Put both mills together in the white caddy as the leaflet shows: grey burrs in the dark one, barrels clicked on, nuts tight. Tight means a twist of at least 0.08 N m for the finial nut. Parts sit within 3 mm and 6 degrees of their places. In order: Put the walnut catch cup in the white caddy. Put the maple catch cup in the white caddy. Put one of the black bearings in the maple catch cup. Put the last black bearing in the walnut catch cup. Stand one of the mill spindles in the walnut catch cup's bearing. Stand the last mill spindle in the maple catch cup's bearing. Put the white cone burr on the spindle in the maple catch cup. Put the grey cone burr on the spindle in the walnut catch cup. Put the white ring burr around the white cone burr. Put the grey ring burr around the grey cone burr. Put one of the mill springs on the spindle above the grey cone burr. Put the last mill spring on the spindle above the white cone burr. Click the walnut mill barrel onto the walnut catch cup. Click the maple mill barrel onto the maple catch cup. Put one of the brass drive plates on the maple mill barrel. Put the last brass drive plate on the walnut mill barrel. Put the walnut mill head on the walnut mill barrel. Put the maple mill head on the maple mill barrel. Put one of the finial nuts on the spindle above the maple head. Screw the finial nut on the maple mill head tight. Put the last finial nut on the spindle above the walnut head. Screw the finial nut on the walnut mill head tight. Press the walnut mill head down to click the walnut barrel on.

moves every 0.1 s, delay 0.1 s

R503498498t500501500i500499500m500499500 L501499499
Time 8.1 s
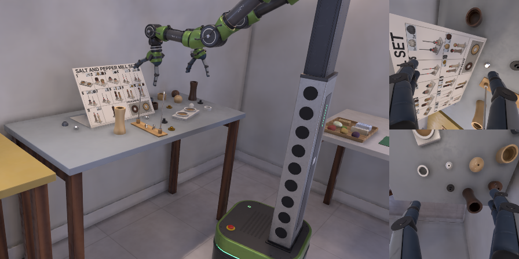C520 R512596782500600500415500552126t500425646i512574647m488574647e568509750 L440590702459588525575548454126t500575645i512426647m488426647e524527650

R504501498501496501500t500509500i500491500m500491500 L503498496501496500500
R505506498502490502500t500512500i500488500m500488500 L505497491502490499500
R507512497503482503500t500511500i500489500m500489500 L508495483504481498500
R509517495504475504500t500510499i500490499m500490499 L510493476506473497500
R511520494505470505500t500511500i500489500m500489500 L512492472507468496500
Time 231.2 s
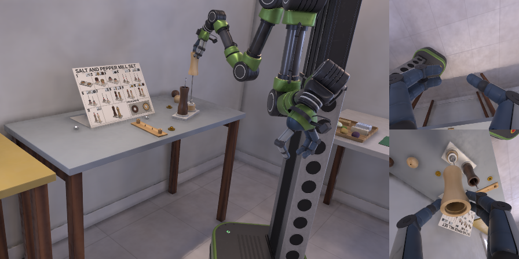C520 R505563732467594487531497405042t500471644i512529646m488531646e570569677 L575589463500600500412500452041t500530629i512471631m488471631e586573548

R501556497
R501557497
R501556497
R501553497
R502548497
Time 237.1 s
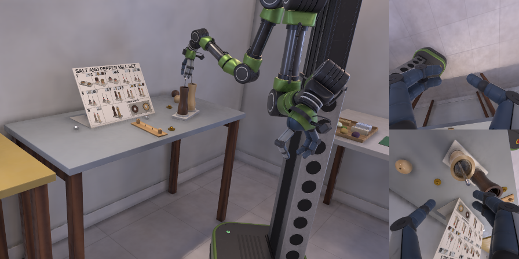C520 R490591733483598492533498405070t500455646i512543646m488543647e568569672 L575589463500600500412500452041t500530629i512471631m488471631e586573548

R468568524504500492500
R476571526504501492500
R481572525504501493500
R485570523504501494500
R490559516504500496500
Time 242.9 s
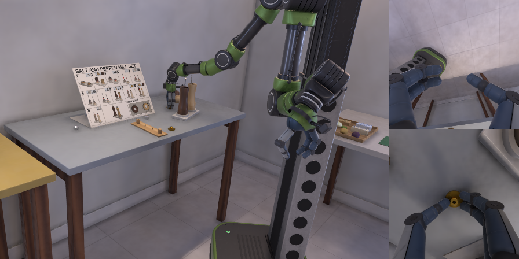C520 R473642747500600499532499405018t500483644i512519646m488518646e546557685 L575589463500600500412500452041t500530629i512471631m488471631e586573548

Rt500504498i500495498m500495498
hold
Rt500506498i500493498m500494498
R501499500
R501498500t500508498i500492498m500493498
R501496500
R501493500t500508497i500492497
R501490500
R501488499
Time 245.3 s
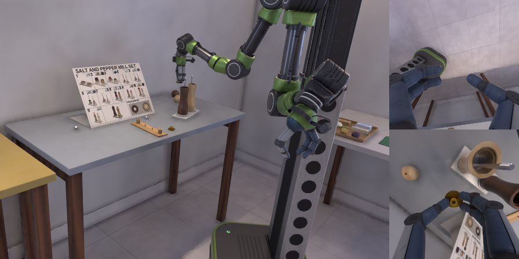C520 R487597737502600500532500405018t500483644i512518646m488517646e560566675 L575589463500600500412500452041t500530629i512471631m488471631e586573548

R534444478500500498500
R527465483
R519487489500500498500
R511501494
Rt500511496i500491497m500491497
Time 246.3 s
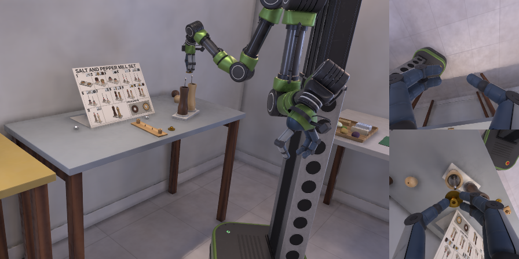C520 R498582729505600500532498405018t500483644i512518646m488517646e564568672 L575589463500600500412500452041t500530629i512471631m488471631e586573548

R505500500
R507501500501500501500
R508501500
R508502500
R508501500500500501500
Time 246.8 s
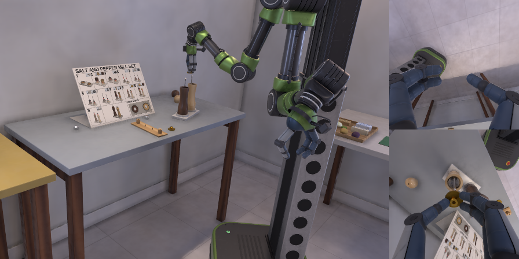C520 R500583729504600501532499405018t500483644i512518646m488517646e566569671 L575589463500600500412500452041t500530629i512471631m488471631e586573548

R508501500
R508502500
R506504500
R504506500
R502507500
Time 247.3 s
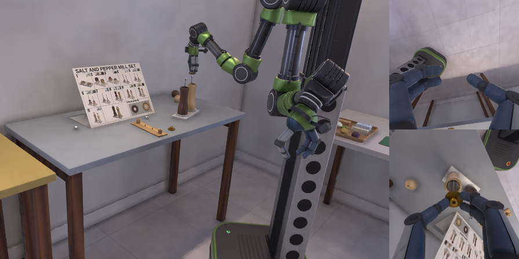C520 R503584729503600500532499405018t500483644i512518646m488517646e569570670 L575589463500600500412500452041t500530629i512471631m488471631e586573548

R502507501
R502507501
R502506501
R502507500
R502506500
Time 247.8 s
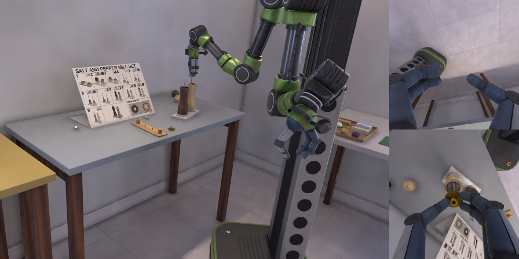C520 R503587729504600500532499405018t500483644i512518646m488517646e570570669 L575589463500600500412500452041t500530629i512471631m488471631e586573548

R502507500
R502506500
R503507501
R503507501
R503507501
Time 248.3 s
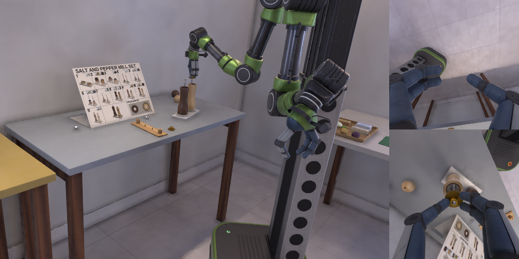C520 R503590729504600500532499405018t500483644i512518646m488517646e571570668 L575589463500600500412500452041t500530629i512471631m488471631e586573548

R502506500
R502506500
R503506500
R503507501
R503507501
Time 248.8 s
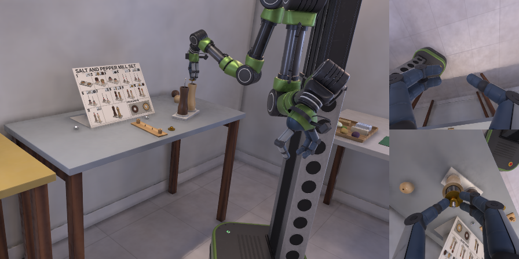C520 R504593729504600500532499405018t500483644i512518646m488517646e573571667 L575589463500600500412500452041t500530629i512471631m488471631e586573548

R502507500
R502506500
R502507500
R502507500
R502507500
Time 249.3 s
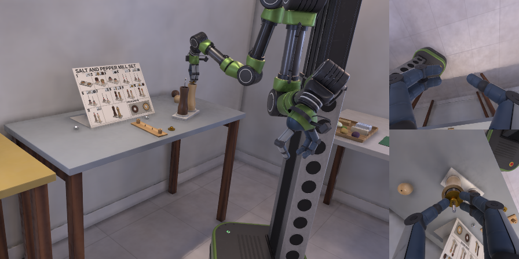C520 R504596729504600500532499405018t500483644i512518646m488517646e574571666 L575589463500600500412500452041t500530629i512471631m488471631e586573548

R502506500
R501506500
R501506500
hold
hold
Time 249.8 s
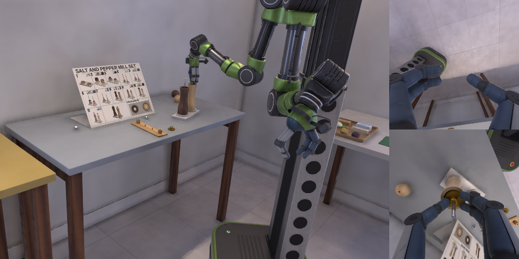C520 R505599729504600500532499405018t500483644i512518646m488517646e575571666 L575589463500600500412500452041t500530629i512471631m488471631e586573548

R501499500t500510496i500491497m500492497
Rt500511496m500491497
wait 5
R501500500t500507497i500494498m500495498
Rt500499500i500501500m500501500
Rt500494501i500505500m500505500
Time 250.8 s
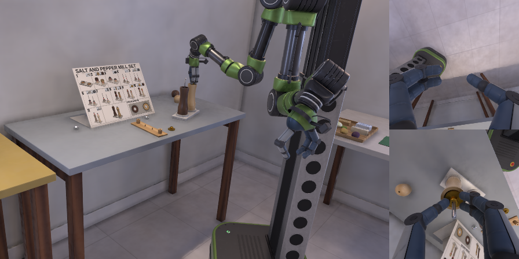C520 R505599729504600500532499405018t500483644i512518646m488517646e575571666 L575589463500600500412500452041t500530629i512471631m488471631e586573548

Rt500493502i500506501m500506501
Rm500507501
Rt500496501i500502501m500506501
Rt500496500
R501498500m500501500
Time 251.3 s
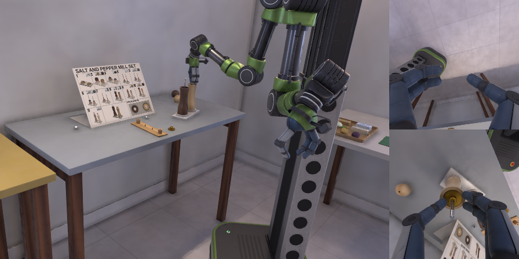C520 R505599729503600501532499405030t500477646i512523647m488524647e575571666 L575589463500600500412500452041t500530629i512471631m488471631e586573548

R501489501m500499500
R501477501m500498500
R501462501t500501501
R502454497t500501500
R506460482500499500500
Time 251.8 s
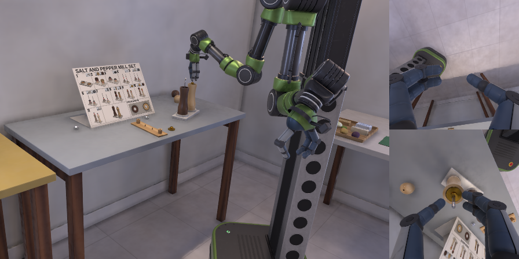C520 R505591730503600501532500405032t500475646i512523647m488523647e573571667 L575589463500600500412500452041t500530629i512471631m488471631e586573548

R511473463500497500500
R514493444500496500500
R514508433499495501500
R510521429499495501500
R505529430499495501500
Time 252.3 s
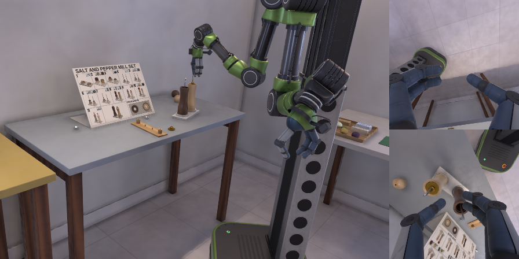C520 R508585711503600501536500407031t500475645i512523647m488523647e578572662 L575589463500600500412500452041t500530629i512471631m488471631e586573548

R498536432499495501500
R491541435499496501500
R484545438498496501500
R478547441498496501500
R472549444
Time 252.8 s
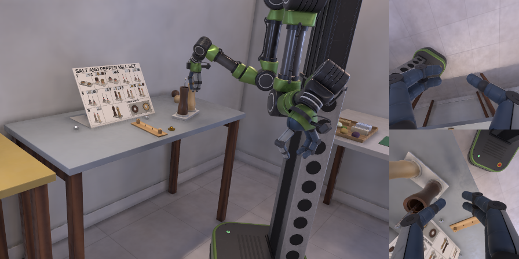C520 R505600684502600501542500409031t500475645i512523647m488523647e592573656 L575589463500600500412500452041t500530629i512471631m488471631e586573548

R467549446499497501500
R463549449499497501500
R461548451499497501500
R462548455499497501500
R466547460
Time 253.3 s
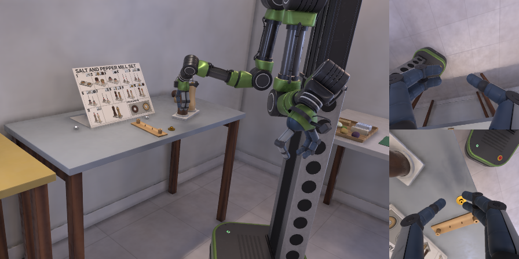C520 R490621662501600500546500411031t500475645i512523647m488523647e585573656 L575589463500600500412500452041t500530629i512471631m488471631e586573548

R476543472499498501500
R486535484
R495522494
hold
R500503500
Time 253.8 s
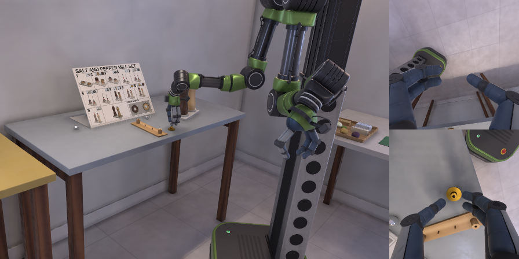C520 R482636653501600500548500412031t500475645i512523647m488523647e575572654 L575589463500600500412500452041t500530629i512471631m488471631e586573548

hold
hold
hold
hold
R501506501
R501513501499500500500
